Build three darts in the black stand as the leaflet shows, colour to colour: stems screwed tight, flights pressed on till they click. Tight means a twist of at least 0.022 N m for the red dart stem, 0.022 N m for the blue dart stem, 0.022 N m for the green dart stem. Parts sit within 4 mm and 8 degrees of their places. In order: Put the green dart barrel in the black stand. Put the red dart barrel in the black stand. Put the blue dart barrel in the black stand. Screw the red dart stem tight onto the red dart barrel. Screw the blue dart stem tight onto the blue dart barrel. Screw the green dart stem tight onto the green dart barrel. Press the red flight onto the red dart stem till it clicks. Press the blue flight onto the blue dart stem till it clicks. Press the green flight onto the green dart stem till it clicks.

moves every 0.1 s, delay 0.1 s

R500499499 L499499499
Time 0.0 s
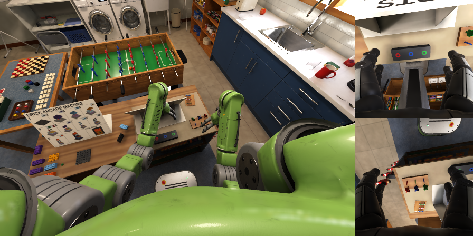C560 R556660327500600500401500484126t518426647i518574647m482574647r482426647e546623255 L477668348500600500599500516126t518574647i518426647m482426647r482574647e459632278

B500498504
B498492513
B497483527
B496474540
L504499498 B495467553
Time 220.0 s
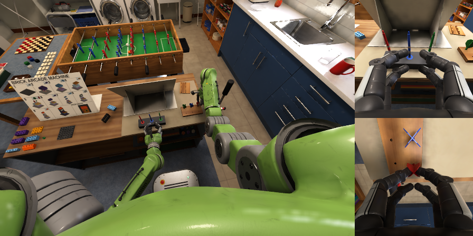C560 R545678387501600500482500598006t519489647i518511647m482507647r482492647e545623310 L461668332483534592598500518020t518518646i518482647m482482647r482518647e430636210

R500483499t500508498i500489497m500492496r500507496
R499482499t500510496i500486495m500489494r500510494
R500485499m500490495
R500491499m500490495r500510495
Rr500510496
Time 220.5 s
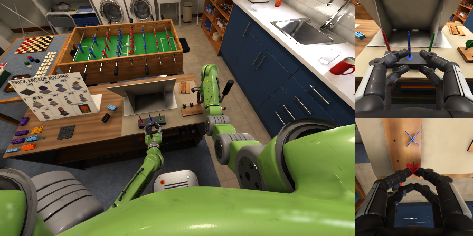C560 R544672387501600500481500598003t519490646i518509647m482505646r482494645e545622310 L461668332483534592598500518020t518518646i518482647m482482647r482518647e430636210

Rt500508497
R500499499
R499498498
R496495496500499500500
R491490494500498500500
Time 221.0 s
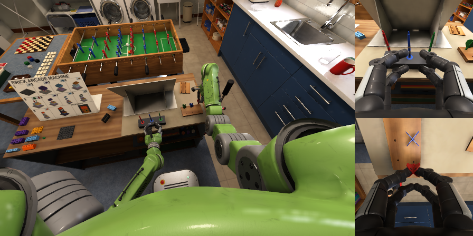C560 R544670387501600500482500598003t519490647i518509647m482505646r482494646e545621310 L461668332483534592598500518020t518518646i518482647m482482647r482518647e430636210

R482482490500496500500
R473474485500494500500
R466467482500492500500
R462464480499491500500e485484492 Le501501500
R461462479499491501500e485474490 Le501502500
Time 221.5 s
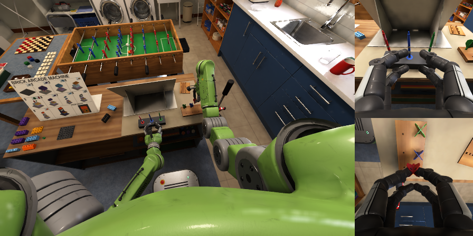C560 R534660381501600501473499596003t519490647i518509647m482505646r482494646e541622307 L461668332483534592598500518020t518518646i518482647m482482647r482518647e430636210

R461462478499491501500e485468488 Le501502500
R460464479499491500500
R459468480499490500500
R455476481499490500500
R452486482499489500500
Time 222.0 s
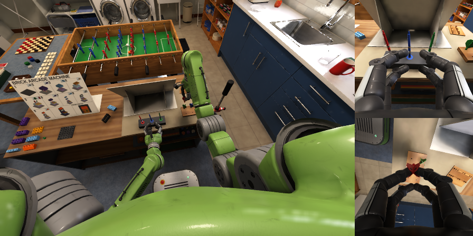C560 R514643371500600501458499591003t519490647i518509647m482505646r482494646e533609302 L461669332483534592598500518020t518518646i518482647m482482647r482518647e430637210

R448495483499489500500
R446501485500488500500
R445504485500488501500
R445505486500488501500
R445505486500489501500
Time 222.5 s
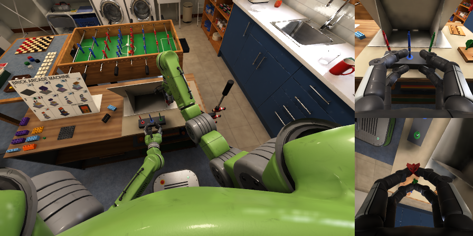C560 R487641363501600500441500580003t519490647i518509647m482505646r482494646e521606300 L461669332483534592598500518020t518518646i518482647m482482647r482518647e431637210

R445505485500488501500
R445505485500488501500
R445505485500488501500
R447506486500489501500
R452507487501490501500
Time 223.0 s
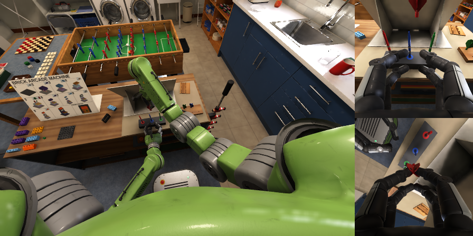C560 R458644356501600499425501566002t519490647i518509647m482505646r482494646e506605301 L461669332483534592598500518020t518518646i518482647m482482647r482518647e431637210

R463508490501492501500
R474509493501494502500
R487508496
R496506498
R501504500500500501500
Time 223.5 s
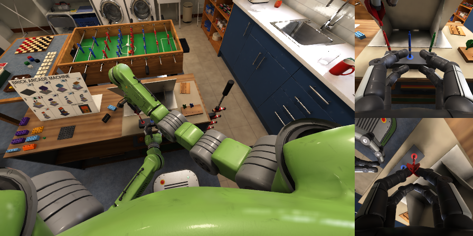C560 R441648352501600500417501556002t519490647i518509647m482505646r482494646e496603301 L461669332483534592598500518020t518518646i518482647m482482647r482518647e431637210

hold
hold
hold
hold
hold
R503499499
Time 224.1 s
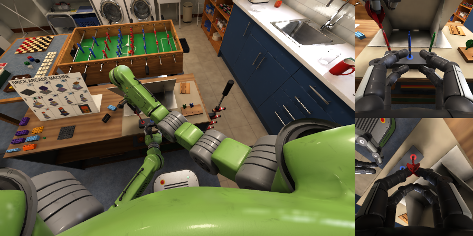C560 R440649352500600500417500556002t519490647i518509647m482505646r482494646e496604301 L461669332483534592598500518020t518518646i518482647m482482647r482518647e431637210

hold
hold
hold
R501502500500499499500
R501504500499499499500
R501504500
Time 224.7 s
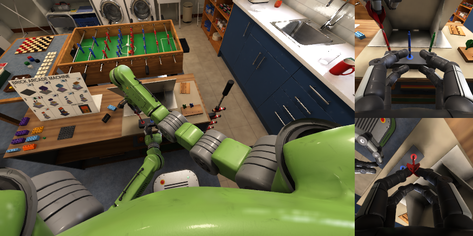C560 R441650352500600500417500556002t519490647i518509647m482505646r482494646e496604301 L461669332483534592598500518020t518518646i518482647m482482647r482518647e431637210

R502503500
R502503499
R502503499
R501504499
R501505499
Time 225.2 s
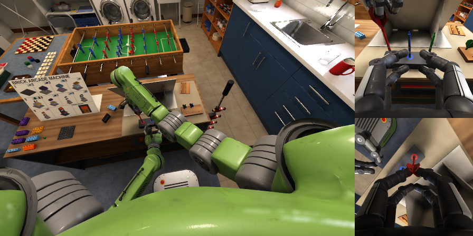C560 R441652352501600499417501555002t519490646i518509646m482505646r482494646e496604301 L461669332483534592598500518020t518518646i518482647m482482647r482518647e431637210

R501506499
R502507499
R502506499
hold
hold
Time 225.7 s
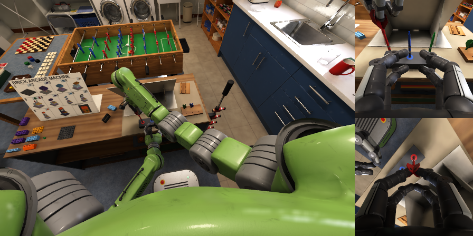C560 R441653353500600499417501555002t519490646i518508646m482505646r482494646e496605302 L461669332483534592598500518020t518518646i518482647m482482647r482518647e431637210

Rt500506498i500490496m500492497r500508497
R502502498t500502499i500497499m500497499r500503499
R502499498t500499500i500501500m500501500r500499500
R501496499t500499500i500501500m500501500r500499500
R501487499t500498500i500502500m500502500r500498500
R502478499t500498500i500502500m500502500r500498500
R507476500500501500500t500494500i500506500m500507500r500493500
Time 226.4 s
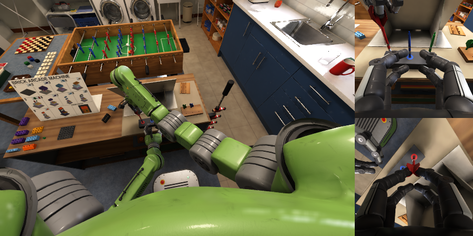C560 R441650352501600499417501555007t519488647i518511647m482508646r482492646e496604301 L461669332483535592598500518020t518518646i518482647m482482647r482518647e431637210

R514481503500503500500t500493500i500507500m500509500r500492500
R526491507500507500500t500496500r500493500
R537500511500509500500i500503500
R547509515500511499500r500498500
R552513516500512499500m500501500e529513500 Le500500499
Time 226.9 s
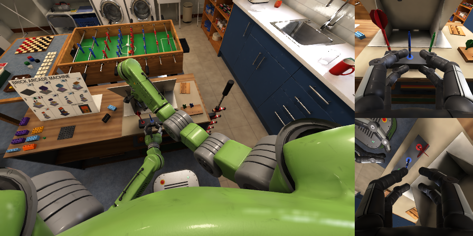C560 R453645356500600499423500563019t519482647i518517647m482516646r482484646e501604302 L461669332483534592598500518020t518518646i518482647m482482647r482518647e431637210

R553516516500513500500r500499500e530514500
R553516516500513500500e529514500
R553516516500513499500
R553515516500513499500
R553515516500513500500
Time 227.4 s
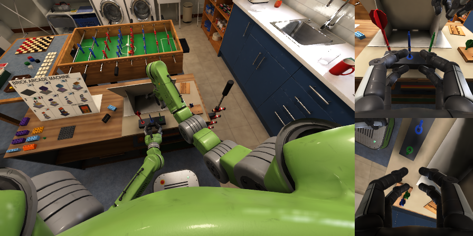C560 R479653365500600499439501579019t519482647i518517647m482517646r482483646e516612302 L461669332483534592598500518020t518518646i518482647m482482647r482518647e431637210

R553516516501513500500
R553516516501513499500
R553515516500513499500
R552515517500513499500
R551515518501513500500
